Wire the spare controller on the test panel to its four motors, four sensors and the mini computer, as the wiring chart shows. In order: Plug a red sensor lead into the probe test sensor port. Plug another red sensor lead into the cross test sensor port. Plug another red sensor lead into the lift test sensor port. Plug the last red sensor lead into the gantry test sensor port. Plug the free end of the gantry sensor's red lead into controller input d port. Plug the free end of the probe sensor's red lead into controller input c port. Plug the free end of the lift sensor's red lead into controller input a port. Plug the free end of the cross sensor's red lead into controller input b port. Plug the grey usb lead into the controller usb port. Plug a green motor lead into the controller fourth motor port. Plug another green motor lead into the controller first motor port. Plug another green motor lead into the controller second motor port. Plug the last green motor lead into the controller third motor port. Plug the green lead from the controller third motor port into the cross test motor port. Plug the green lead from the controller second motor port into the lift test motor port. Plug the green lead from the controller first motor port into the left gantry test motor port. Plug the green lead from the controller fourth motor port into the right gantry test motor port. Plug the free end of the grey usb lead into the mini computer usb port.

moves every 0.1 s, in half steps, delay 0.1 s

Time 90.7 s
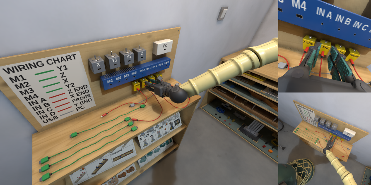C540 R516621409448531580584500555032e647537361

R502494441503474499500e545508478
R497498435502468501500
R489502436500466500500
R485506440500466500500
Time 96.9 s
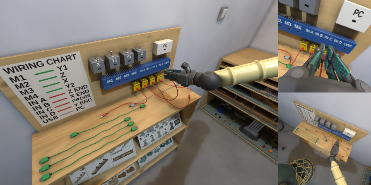C540 R543599409444530577581499559011e682535334

R520500556502512501500
R510502538500508500500
R505502519
hold
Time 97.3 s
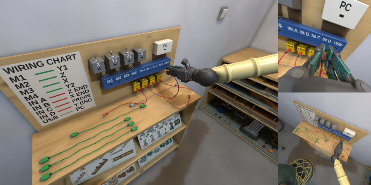C540 R545599416448530580583499555011e680534336

R500498500
hold
hold
hold
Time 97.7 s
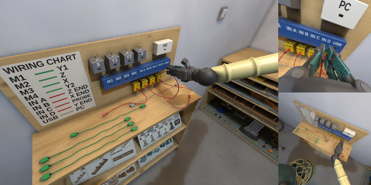C540 R545599416448530580583499555011e680534336

R496500502
R490500508
R487500513502502501500
R486498515
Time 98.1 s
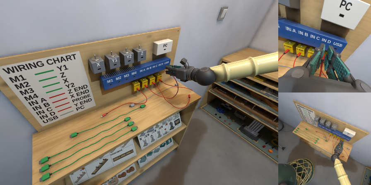C540 R544599418448529580584499555011e678533338

R487500518
R485498517
R485498517
R485498517499500502500
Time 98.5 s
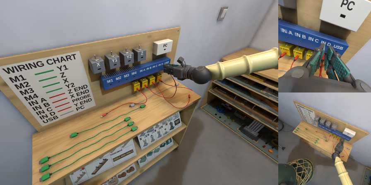C540 R541599423448529581584499554011e674531341

R489500514
R492500509502500501500
hold
R498500499
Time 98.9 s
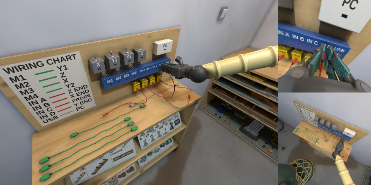C540 R539599425448528581584499554011e672531343

hold
hold
R499498502
R501498503498502499500
R499498502
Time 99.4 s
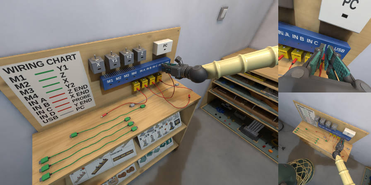C540 R539599425448528581584500554011e671531343

R498498499500500500500
hold
hold
R497498501
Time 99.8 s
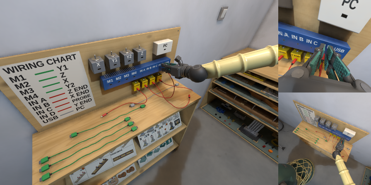C540 R539599425448528581584500554011e671531343

R495498504
R495498504
R498498503
R498498503
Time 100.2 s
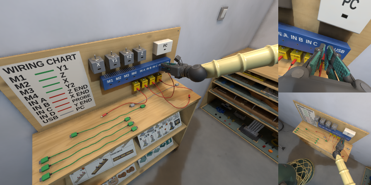C540 R539599426449529581584500554011e671530343

R495498504
hold
hold
hold
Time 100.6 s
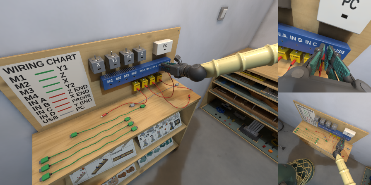C540 R539599427449529581584500554011e670530344

hold
R497498501
R496498502
R494498506
R493498508
R493498508
R493498508
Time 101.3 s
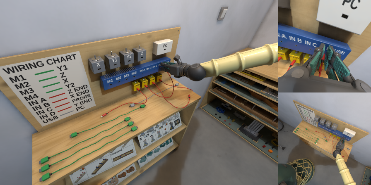C540 R538599428449529581584500554011e669529344

R492498509
R491498511
R491498511
R491498511
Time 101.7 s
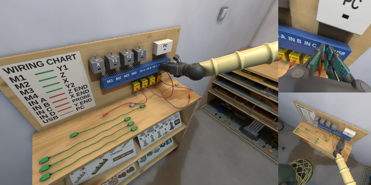C540 R537599429449529581584500554011e668528345

R494498510
R494498510
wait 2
R495498509
R494500506
R496500502
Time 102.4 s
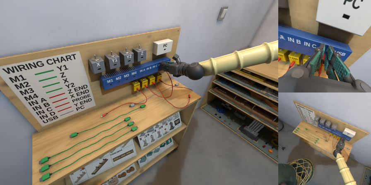C540 R537599429449529581584500554010e667528345

R498500499e503502499
R499500497
R500498496
R500498496
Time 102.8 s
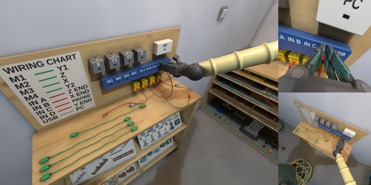C540 R537599429449528581584500554011e668528345

hold
hold
R500498496500500500521
hold
hold
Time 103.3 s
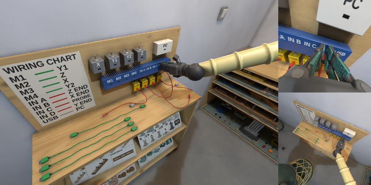C540 R537599428449528581584500554027e668529345

hold
R502500497
R504496493
R507490488
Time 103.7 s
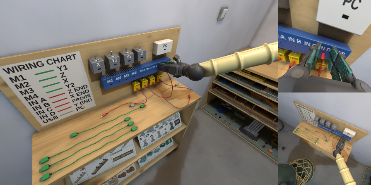C540 R538599428449528581584500554032e669529344

R506486485
R507484483
R509484485
R508488486
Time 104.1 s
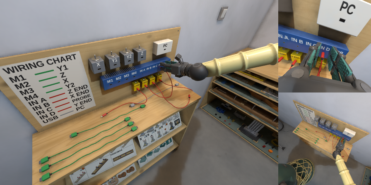C540 R540596424449528581584500554032e673529341

R504490489
R501494494
hold
hold
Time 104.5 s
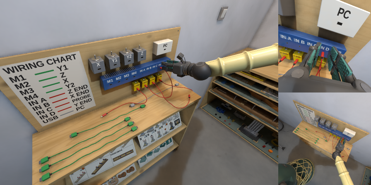C540 R541594423449528581584500554032e674529340

hold
R521494480497500498500
R542490464493502496500e559532459
R538488467495502497500e556546464
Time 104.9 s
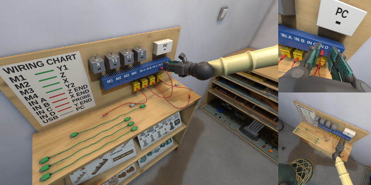C540 R547593418450532580585500553032e680532335

R525496482498500496500e537534477
R515500490498500496500e526524483
R514496488497500498500e525526482
R517494487497502498500e532560482
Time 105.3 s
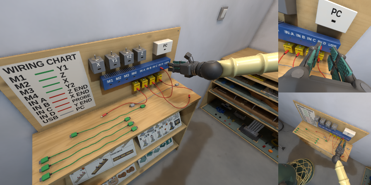C540 R550593416450534580585499553032e687539330

R518496490e541612482
R518498490498500499500e539642481
R519498488497500498500
R519496488498502496500e518636481
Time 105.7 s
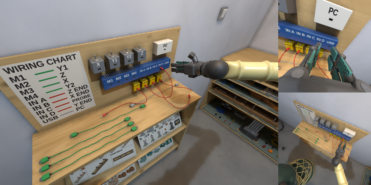C540 R555592413451537579585499553032e695567326

R530504488494502494500e511634474
R545506487490504494500e511622465
R557510490488504493500
R573514495486506492500
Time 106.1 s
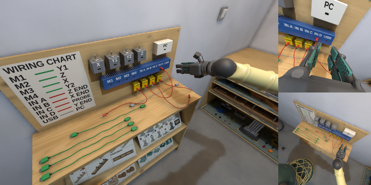C540 R566594411455545577586499551032e697593319

R588522501483508490500
R596536506480508491500
R597546513480508490500
R596550518481508489500e508542458
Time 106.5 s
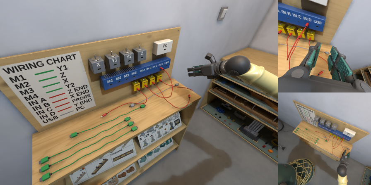C540 R587602412462559571589500546032e700610307

R593550520479508488500e507530465
R587552521479508488500
R580554522479508488500
R570558516481508489500e519472483
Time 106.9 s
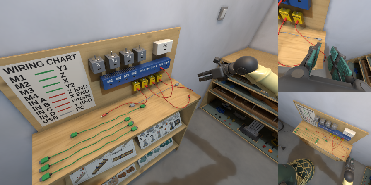C540 R604613416470571564590500543032e701614300

R558560511481510489500e521462489
R550566509482510492500
R545572510482510492500
R543582509482510492500
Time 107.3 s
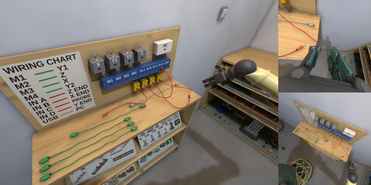C540 R617630418479582554593500536032e704610297

R540588507482510492500
R535594507482510494500
R531592507482510494500e498492511
R520574505487508495500
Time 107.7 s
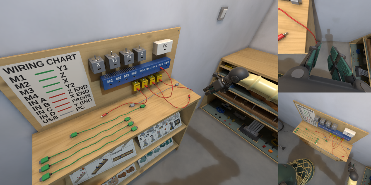C540 R624648420485588545596501530032e705608298

R510548503491504495500
R503522499
hold
hold
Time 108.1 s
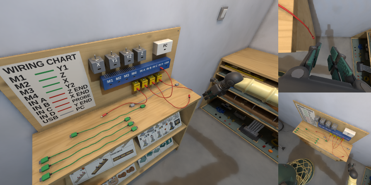C540 R626655420488590541596500528032e704606300

R497496498
hold
hold
R497496498
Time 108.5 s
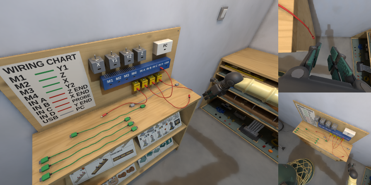C540 R626655420488590541596500528032e704606300

R497496498
hold
hold
hold
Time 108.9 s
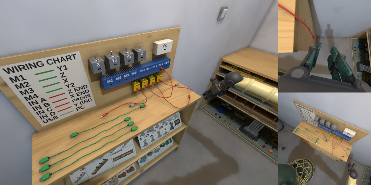C540 R625654420488590541596500528032e704606300

R500502500500502500500
R505504508496508500500
R511508516490514501500
R515512523484520500500
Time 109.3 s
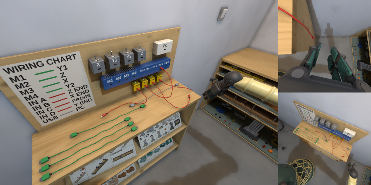C540 R626655422490592539597501522032e704603303

R514516527481526500500
R513516529481526500500
R512518526481526500500
R509514524482526499500
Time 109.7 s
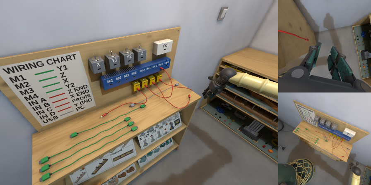C540 R630660428496596526600503503032e701590315

R504512521482526499500
R500508516482524499500
R496506514485522498500
R490504513486522501500
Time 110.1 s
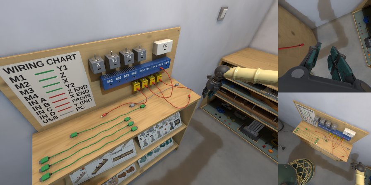C540 R631664433501599512598502482032e692563330

R484506511485524502500
R481510509484526504500
R478512510483526506500
R479514511483526509500
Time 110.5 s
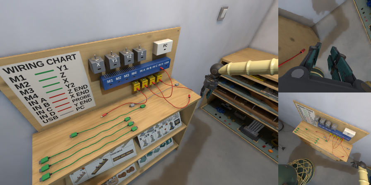C540 R628667437498600499593502462032e679550341

R478514510485528510500
R478516510485528510500
R475516511483526509500
R472516509483526509500
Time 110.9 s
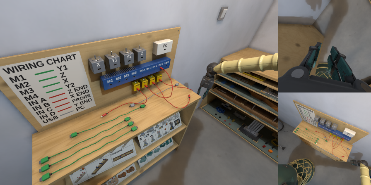C540 R622670440489599488583502444032e670549350

R470518508485528510500e466534531
R471518506486524508500e470536527
R479516504489518507500e473528521
R486510504494510506500e482518515
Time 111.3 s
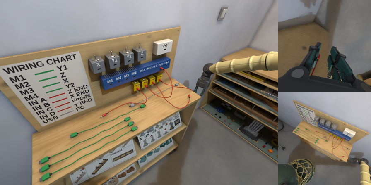C540 R617673441481596481572500431032e663553355

R496506500
R500500500500502500500
R501502498
hold
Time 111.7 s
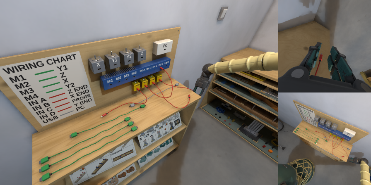C540 R616673441481596481571500430032e663554356

R499504497500500500490
R499510495
R495514492501500498500
R490518489
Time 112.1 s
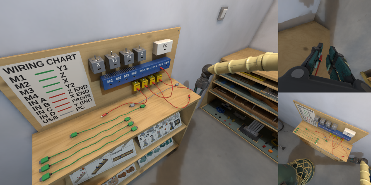C540 R616676440481596481571500430022e662554356

R487518487501502498500
R486514485499502497500
R484510484
R481506484501500498500
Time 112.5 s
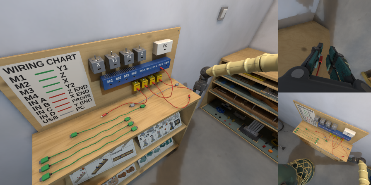C540 R613679438482597481571499429022e661554357

R481502484
R485498486
R490498489
hold
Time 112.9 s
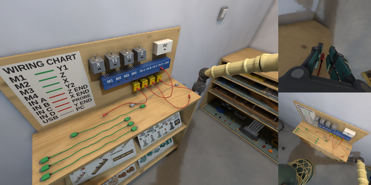C540 R610679435483597481571499429022e661553356

hold
hold
hold
hold
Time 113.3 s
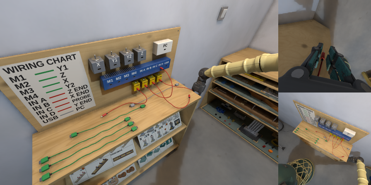C540 R610679435483597481571499429022e661553356

R502502501
R504504500
R504504500
hold
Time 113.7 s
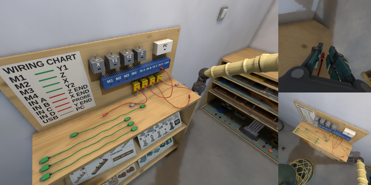C540 R610680435483597481571499429022e661554357

hold
hold
R497496501
hold
hold
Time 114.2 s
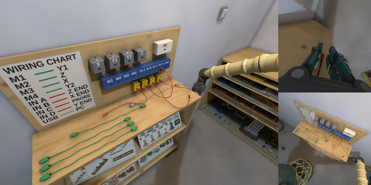C540 R610680436483597481571499429022e661554357

hold
hold
R497496498
R495494497
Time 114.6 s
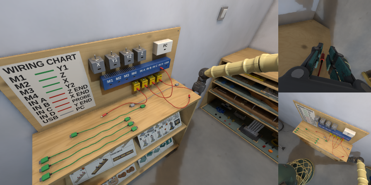C540 R610680436483597481571499429022e661554357

hold
hold
hold
R498498499500500500478
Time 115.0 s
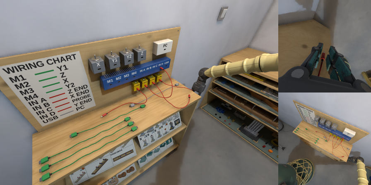C540 R610679436483597481571499429022e661553356

hold
R499498497
hold
hold
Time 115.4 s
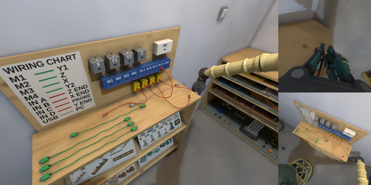C540 R610679436483597481571499429011e661553356

R498500499
hold
hold
hold
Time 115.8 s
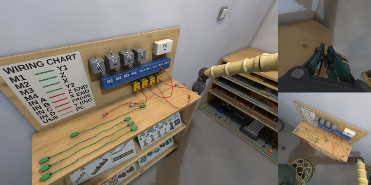C540 R610679436483597481571499429011e661554357

hold
hold
R501500498
R503502499
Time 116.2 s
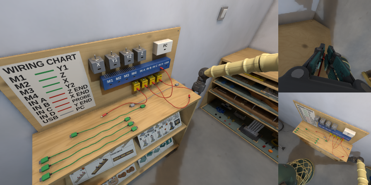C540 R610679436483597481571499429011e661554357

hold
hold
R498498499
R498496499
R502476501
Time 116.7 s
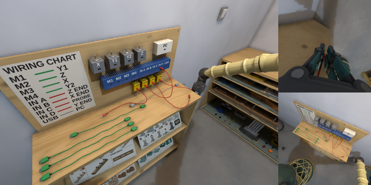C540 R610679436483597481571499429011e661554357

R507452504
R508428507
R508414507
R504412505
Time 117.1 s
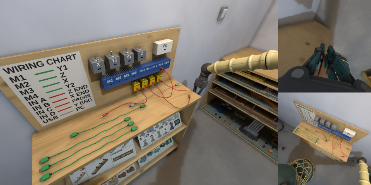C540 R612665437482597482571500429011e666549352

R502414501501498498500
R499418502509490493500
R493418503516484489500
R489418503521480484500
